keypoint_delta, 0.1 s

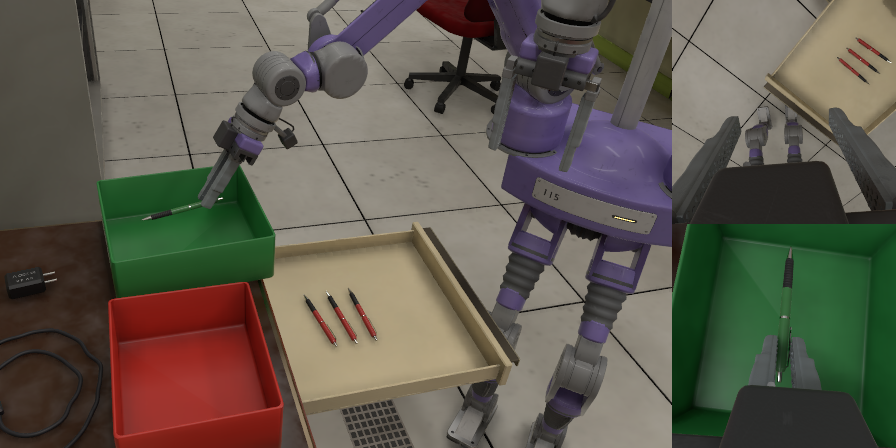R -168 643 946, -47 86 -21, -40 0 92, 11. L 279 396 738, 0 100 0, -88 0 47, 80. Camera 840, 5 58 81, 100 -8 0

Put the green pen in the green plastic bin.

R497522500499501505503501496 L500500500
